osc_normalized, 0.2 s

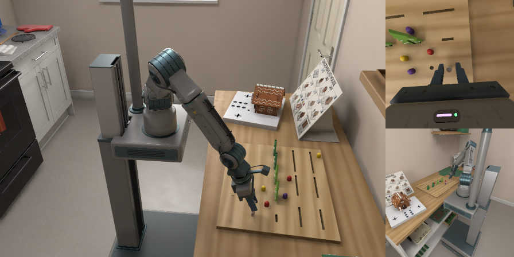R 461 -356 74, 38 -2 -93, -6 -100 0, 28. Base. Camera 359 -1272 984, -10 83 -55, 99 11 -1

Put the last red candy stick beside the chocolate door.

[-0.003, 0.000, -0.024, 0.000, 0.000, 0.000, 0.49, 0.000, 0.000, 0.000]
